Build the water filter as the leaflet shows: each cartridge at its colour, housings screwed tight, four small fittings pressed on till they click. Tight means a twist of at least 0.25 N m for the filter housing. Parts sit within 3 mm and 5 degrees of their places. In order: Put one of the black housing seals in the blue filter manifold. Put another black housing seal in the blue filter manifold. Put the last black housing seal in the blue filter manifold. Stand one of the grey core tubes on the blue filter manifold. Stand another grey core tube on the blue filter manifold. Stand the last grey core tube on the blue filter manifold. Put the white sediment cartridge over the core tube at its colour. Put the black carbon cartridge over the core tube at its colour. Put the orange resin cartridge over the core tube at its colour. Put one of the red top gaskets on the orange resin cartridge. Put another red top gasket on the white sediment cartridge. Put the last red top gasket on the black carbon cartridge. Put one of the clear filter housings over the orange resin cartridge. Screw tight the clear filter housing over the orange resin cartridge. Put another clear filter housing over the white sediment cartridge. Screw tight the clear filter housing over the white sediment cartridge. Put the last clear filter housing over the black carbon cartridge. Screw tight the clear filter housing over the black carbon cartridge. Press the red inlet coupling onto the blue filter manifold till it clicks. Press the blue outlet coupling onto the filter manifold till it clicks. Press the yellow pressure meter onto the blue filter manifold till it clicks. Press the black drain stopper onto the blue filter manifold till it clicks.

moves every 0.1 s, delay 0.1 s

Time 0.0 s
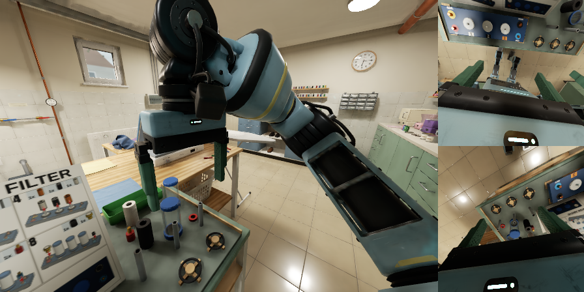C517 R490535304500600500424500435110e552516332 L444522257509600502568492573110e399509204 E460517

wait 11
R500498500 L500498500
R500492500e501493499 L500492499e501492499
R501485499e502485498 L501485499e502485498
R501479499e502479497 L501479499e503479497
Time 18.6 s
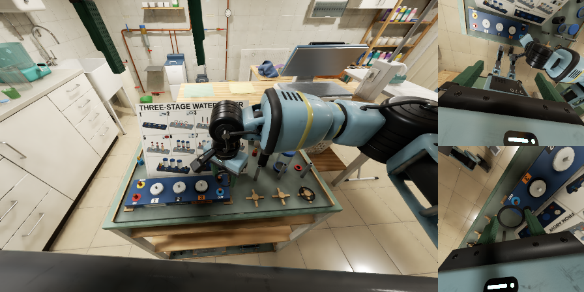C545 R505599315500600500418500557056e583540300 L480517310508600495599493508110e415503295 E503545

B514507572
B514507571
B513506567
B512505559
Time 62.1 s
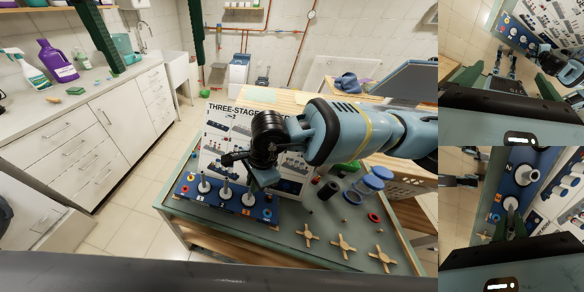C545 R527602309500600500464500593015e602541296 L480517310508600495599492508110e413503294 E503545

hold
R501501500
R500503500
R500505500
R499505500
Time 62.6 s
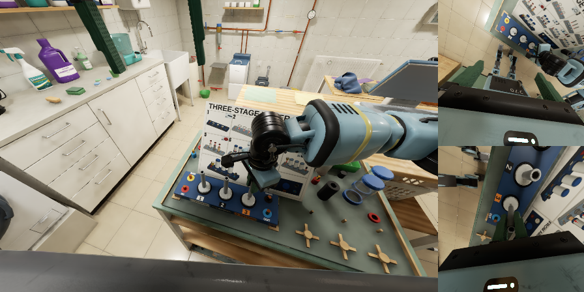C545 R527603309500600500464500593014e603541296 L480517310508600495599492508110e413503294 E503545

R500505500
R500504499
R501505500
R500505500
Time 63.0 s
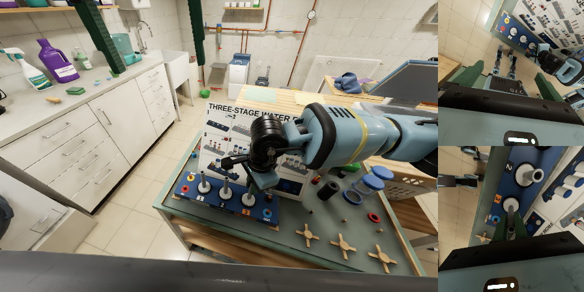C545 R527605309500600500464500593015e602542296 L480517310508600495599492508110e413503294 E503545

R500505500
R500505500
R500505500
R500505499
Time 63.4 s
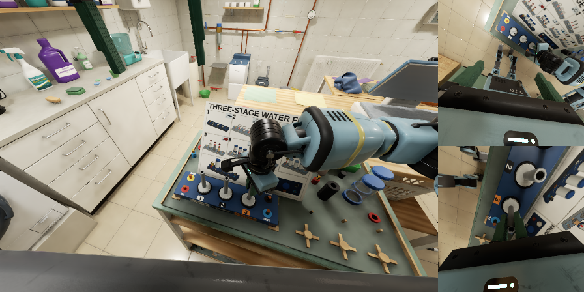C545 R527607309500600500464500593014e602544296 L480517310508600495599492508110e413503294 E503545

R500504499
hold
hold
R500500500
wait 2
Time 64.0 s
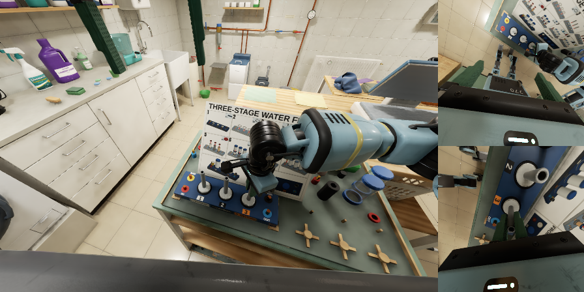C545 R527608309500600500464500593014e602544296 L480517310508600495599492508110e413503294 E503545

hold
R500500500500500500515
R500500500500500500512
hold
hold
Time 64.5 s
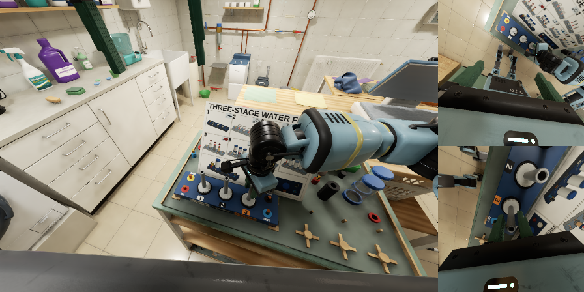C545 R527608309500600500464500593026e602544296 L480517310508600495599492508110e413503294 E503545

R500496500 L497502500
R501486501 L490506499e487497493
R502475502 L479511497501500501500e475495486
R504467500500499500500 L467517494501500502500e464496479
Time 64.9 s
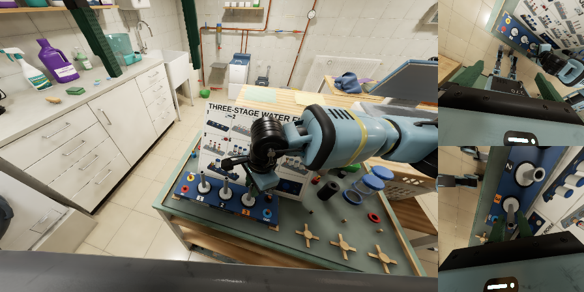C545 R527604309500600500464500593026e602543296 L477519310508600495599493508110e410502292 E503545

R512469499500498500529 L459522493501500502500e459500476
R529480499500496500500 L457524493501500502500e459508478
R544490501500494500500 L459523492501500502500
R552500502499493500500 L460526492501500502500
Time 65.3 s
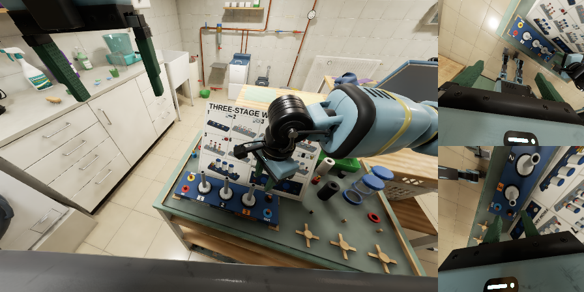C545 R536593310500600501460499592048e609537292 L460528307505600497600495507110e394503283 E503545

R554503503499492499500 L459526492501500502500
R554503503500492499500 L458524494501500503500
R553503503500493500500 L461521495501500503500
R553504502500493500500e529503463 L472516497501500502500
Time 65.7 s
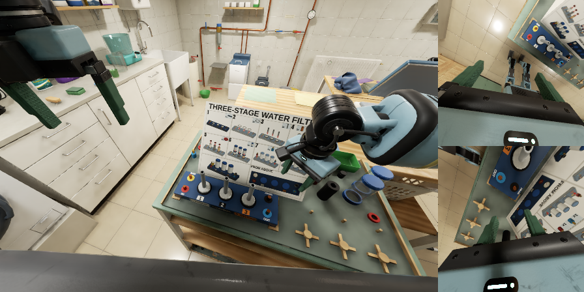C545 R559594311500600500450500586055e626539278 L443539303501600499600499507110e379513275 E503545

R552505502500493499500e526503464 L483510499
R552505503500492499500e521504466 L493505500
R552507506500492500500e517505469 L498502500
R552506512500493500500e513503474
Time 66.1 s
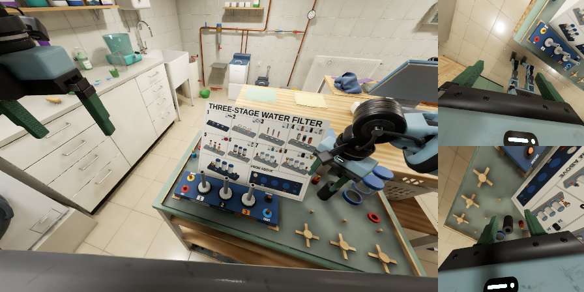C545 R584596313500600500439499579055e639541259 L436543303500600500600500507110e373518270 E503545

R550508519500493499500 L500500500
R545508528500492499500
R537508536500492500500
R528506543500493500500
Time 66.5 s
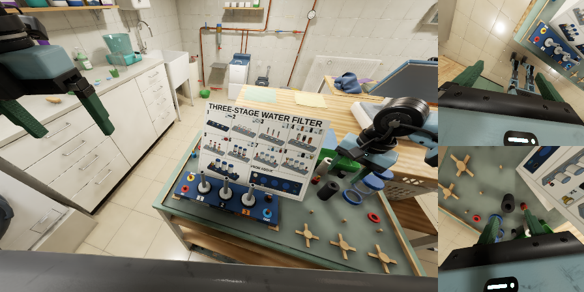C545 R602599322500600500432500573055e641542255 L436543302500600500600500507110e373518270 E503545

R521507546501493499500
R515511546501492499500
R510516538501493500500
R505518524501496500500e488503518
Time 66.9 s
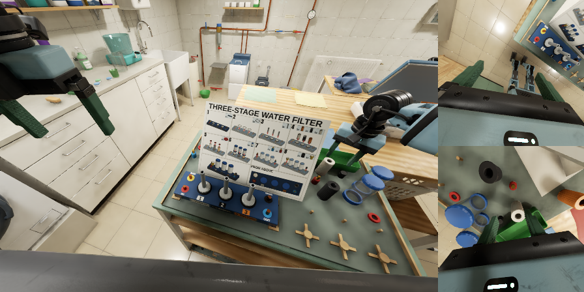C545 R610603341500600500424500565055e635544266 L436543302500600500600500507110e373518270 E503545

R502516511501498499500
R500509504
R499504501
R499501501500500500500
